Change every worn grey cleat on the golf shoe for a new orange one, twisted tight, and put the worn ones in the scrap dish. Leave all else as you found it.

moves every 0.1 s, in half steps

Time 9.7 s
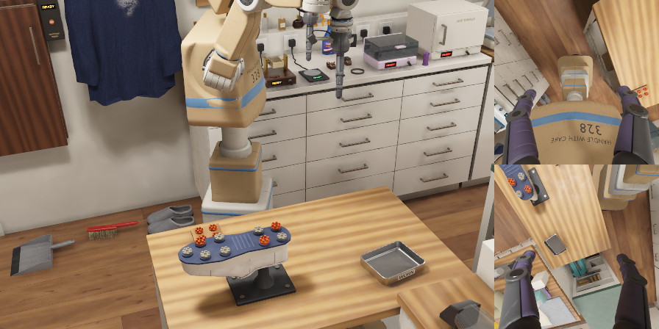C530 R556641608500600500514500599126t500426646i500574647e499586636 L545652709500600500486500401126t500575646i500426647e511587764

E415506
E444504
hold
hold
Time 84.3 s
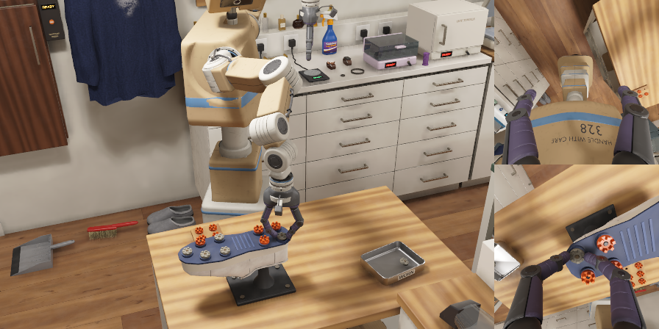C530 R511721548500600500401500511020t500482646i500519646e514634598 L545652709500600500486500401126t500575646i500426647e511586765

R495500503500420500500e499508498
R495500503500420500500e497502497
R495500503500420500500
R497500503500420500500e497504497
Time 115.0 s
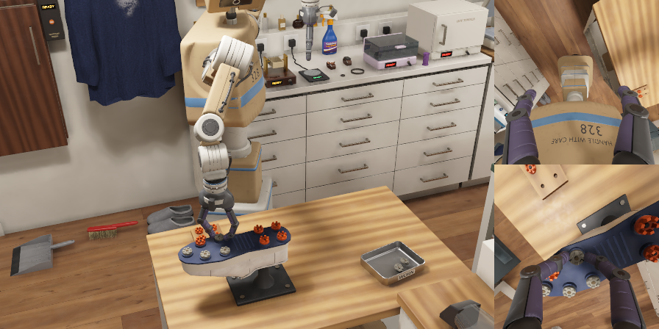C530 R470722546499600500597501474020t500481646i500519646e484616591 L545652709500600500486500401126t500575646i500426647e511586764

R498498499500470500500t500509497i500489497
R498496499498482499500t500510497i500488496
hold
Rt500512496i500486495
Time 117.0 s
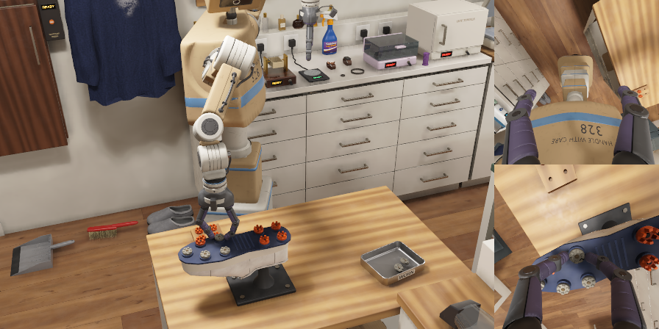C530 R470722546500600500599500488023t500480646i500521646e485616592 L545652709500600500486500401126t500575646i500426647e511586765

Rt500501500i500499500
Rt500507497i500489496
Rt500514494i500479491
Rt500519491i500472487
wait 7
R499498502500492500500
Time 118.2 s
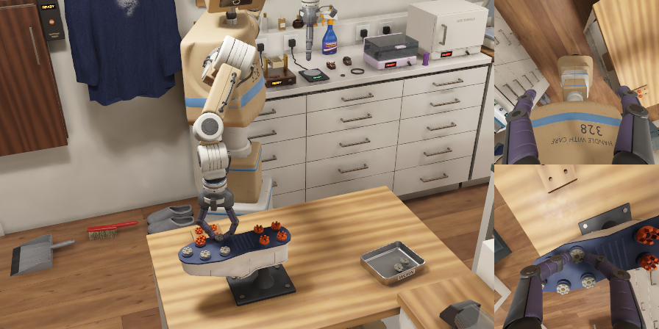C530 R470722546499600500599500489019t500483645i500518646e485616592 L545652709500600500486500401126t500575646i500426647e511586765

R499498502500484500500
R499496502500480500500
R499496502500478500500
R497496503501474498500
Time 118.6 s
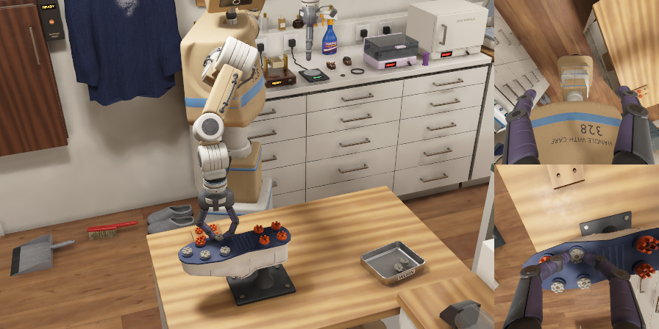C530 R470721546499600500600501504018t500483645i500517645e486616591 L545652709500600500486500401126t500575646i500426647e511586765

R497496503501472498500
R497498503500470500500
R498498501500470500500
R499498502500480500500
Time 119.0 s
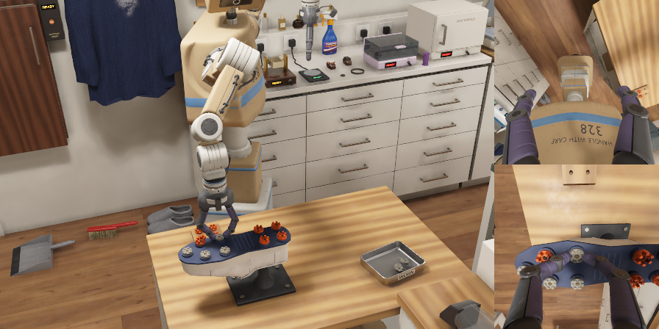C530 R471721546500600500597500525018t500483645i500517645e486617591 L545652709500600500486500401126t500575646i500426647e511586765

hold
hold
Rt500521491i500471486
R497500503t500525487i500465480
Rt500526487i500464479
R499502502i500463479
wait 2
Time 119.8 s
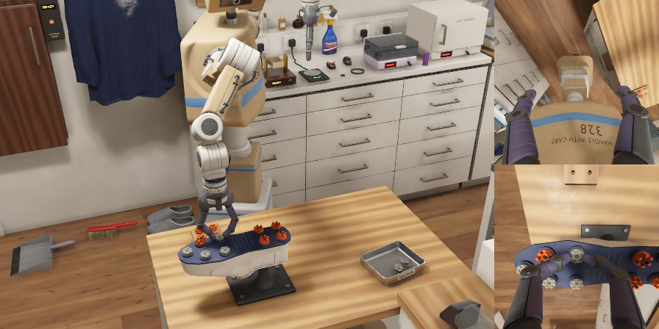C530 R471721546500600500597500526017t500484645i500517645e487618591 L545652709500600500486500401126t500575646i500426647e511586764

hold
R499502502500494500500
R499502502500486500500
R498502501498484499500
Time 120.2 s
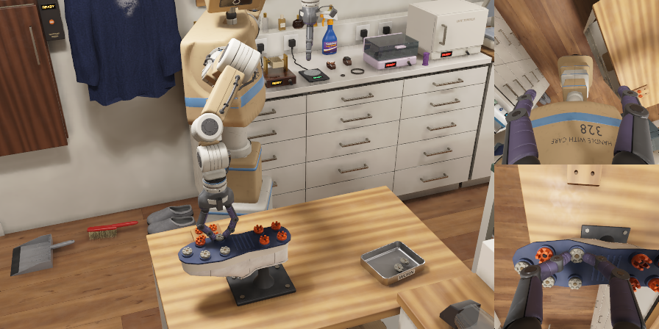C530 R471721546500600500595500532017t500484645i500517645e487618591 L545652709500600500486500401126t500575646i500426647e511586764

R497502503498484499500
R499502504500482500500
R499502502500482500500
R499502502500484500500
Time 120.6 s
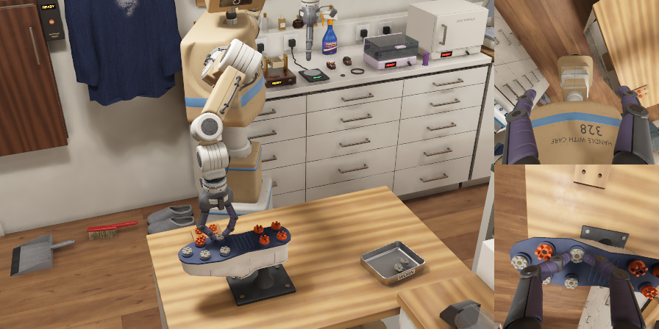C530 R471721546500600499590500544017t500484645i500517645e488618591 L545652709500600500486500401126t500575646i500426647e511586764

R499502504500484500500
hold
hold
hold
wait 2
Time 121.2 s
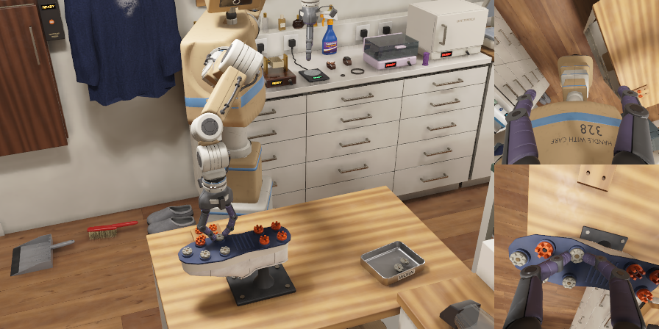C530 R471721546500600499587500548017t500484645i500517645e488619591 L545652709500600500486500401126t500575646i500426647e511586764

R498502501500484500500t500520491i500470485
R498500501500468500500t500515494i500477490
R497500503500456500500t500512496i500482493
R497500503500446500500t500510497i500485495
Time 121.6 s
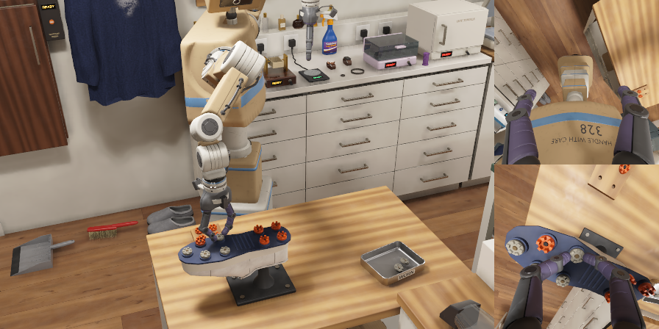C530 R471721546500600500572500570018t500483645i500517645e490620591 L545652709500600500486500401126t500575646i500426647e511586764

R497500503500436500500t500508497i500488496
R497500503500430500500t500507498i500489497
R497502503500426500500t500506498i500491497
R497502503500426500500
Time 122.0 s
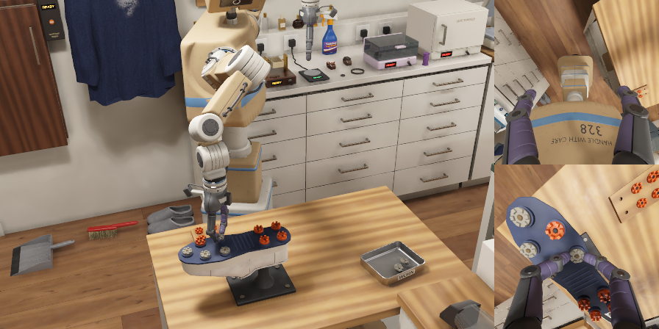C530 R472721547500600500527500596019t500483645i500518646e492623590 L545652709500600500486500401126t500575646i500426647e511586764

R497500503500424500500t500505498i500492497
R497500503500424500500i500492498
R497502503500426500500t500505499i500493498
R497502503500424500500
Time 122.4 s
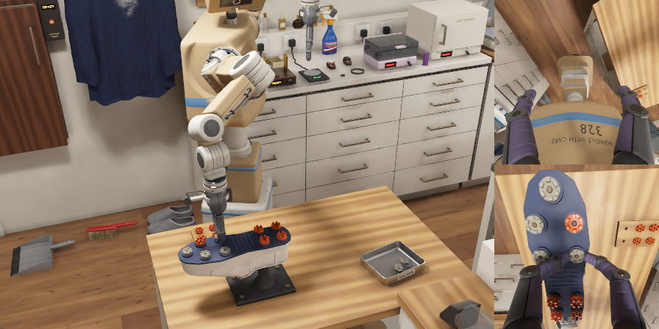C530 R472721548500600500471500596019t500482645i500518646e495626590 L545652709500600500486500401126t500575646i500426647e511586764

R497500503500424500500
R497502503500426500500
R497502503501424498500
R497500503501424498500i500493498
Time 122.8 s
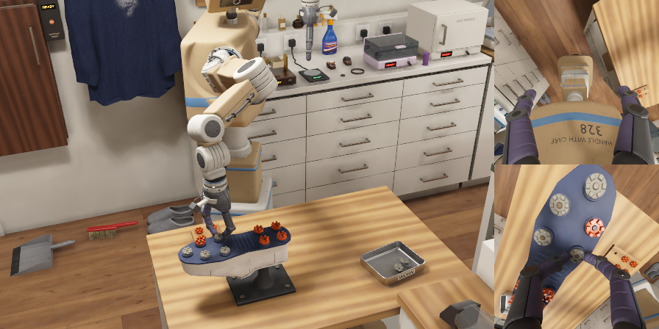C530 R471721549501600500424500565020t500482646i500518646e497630589 L545652709500600500486500401126t500575646i500426647e511586764

R497502503500426500500
R497502503500424500500e499508498
R497502503500424500500
R495502503500424500500e497504497
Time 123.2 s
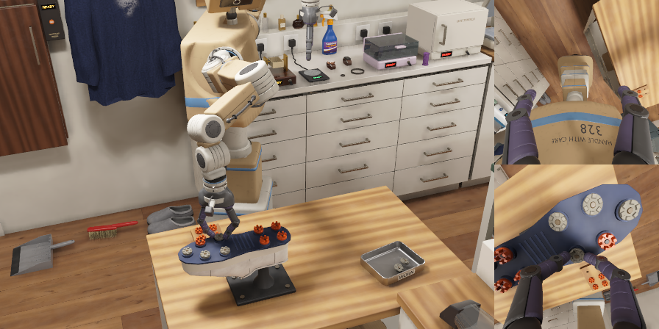C530 R470721549500600500401500514020t500482646i500518646e498632589 L545652709500600500486500401126t500575646i500426647e511586764

R496502501500424500500
R496502501500424500500e497504497
R495502503500424500500e496498499
R497502503500424500500
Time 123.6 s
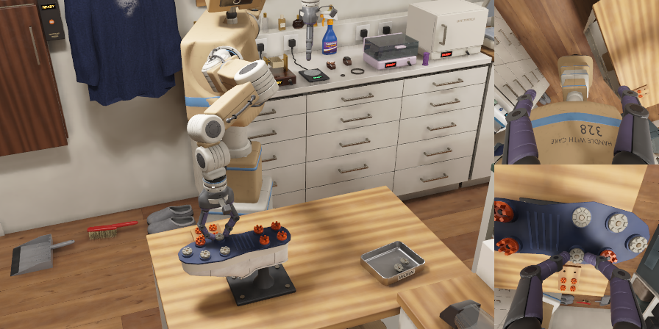C530 R469721549500600501409500458020t500482646i500518646e498632589 L545652709500600500486500401126t500575646i500426647e511586764

R498502501500426500500e498502499
R498502501500426500500
R498502501500426500500e499504498
R498502501500424500500e496500499
